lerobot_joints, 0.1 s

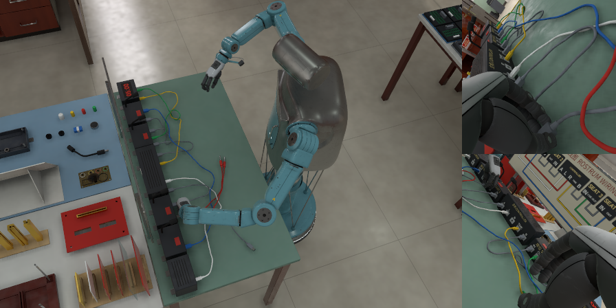R joints 50 82 -64 123 92 -25 -21, 422 -249 183, 19 23 -96, 62 73 29, 27, tips 16 26 124, 21 68 125, 4 68 125. L joints 35 46 -27 71 84 -67 -76, 513 360 40, 13 5 -99, -36 93 0, 11, tips 15 -34 124, 21 -59 125, 4 -60 125. Torso joints 347. Base. Camera 369 1172 1795, -3 -54 -84, -100 -2 4
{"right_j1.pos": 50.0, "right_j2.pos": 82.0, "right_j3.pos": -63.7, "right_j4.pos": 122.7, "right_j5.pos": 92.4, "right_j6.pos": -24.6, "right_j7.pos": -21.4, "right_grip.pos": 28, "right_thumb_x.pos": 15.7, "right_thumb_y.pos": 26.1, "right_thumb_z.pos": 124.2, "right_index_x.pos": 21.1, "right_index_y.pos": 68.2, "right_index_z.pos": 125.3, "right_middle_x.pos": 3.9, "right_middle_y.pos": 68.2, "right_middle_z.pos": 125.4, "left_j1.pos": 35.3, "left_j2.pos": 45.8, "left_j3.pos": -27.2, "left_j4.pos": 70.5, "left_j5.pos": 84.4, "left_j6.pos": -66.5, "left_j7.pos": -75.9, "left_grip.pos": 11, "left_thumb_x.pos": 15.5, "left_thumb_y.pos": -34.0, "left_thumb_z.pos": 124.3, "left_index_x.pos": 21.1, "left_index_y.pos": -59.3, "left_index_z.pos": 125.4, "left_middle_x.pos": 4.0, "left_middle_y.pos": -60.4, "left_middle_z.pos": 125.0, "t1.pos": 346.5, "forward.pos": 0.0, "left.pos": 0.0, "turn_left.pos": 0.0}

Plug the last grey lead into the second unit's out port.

{"right_j1.pos": 50.0, "right_j2.pos": 82.0, "right_j3.pos": -63.7, "right_j4.pos": 122.7, "right_j5.pos": 92.3, "right_j6.pos": -24.5, "right_j7.pos": -21.4, "right_grip.pos": 28, "right_thumb_x.pos": 16.1, "right_thumb_y.pos": 26.1, "right_thumb_z.pos": 124.2, "right_index_x.pos": 21.7, "right_index_y.pos": 68.4, "right_index_z.pos": 125.1, "right_middle_x.pos": 3.9, "right_middle_y.pos": 68.3, "right_middle_z.pos": 125.5, "left_j1.pos": 36.6, "left_j2.pos": 45.2, "left_j3.pos": -27.7, "left_j4.pos": 68.9, "left_j5.pos": 84.2, "left_j6.pos": -67.3, "left_j7.pos": -76.4, "left_grip.pos": 0, "left_thumb_x.pos": 17.1, "left_thumb_y.pos": -51.6, "left_thumb_z.pos": 118.2, "left_index_x.pos": 20.3, "left_index_y.pos": -48.3, "left_index_z.pos": 121.6, "left_middle_x.pos": 4.4, "left_middle_y.pos": -54.2, "left_middle_z.pos": 122.2, "t1.pos": 346.5, "forward.pos": -0.1, "left.pos": 0.1, "turn_left.pos": 0.0}
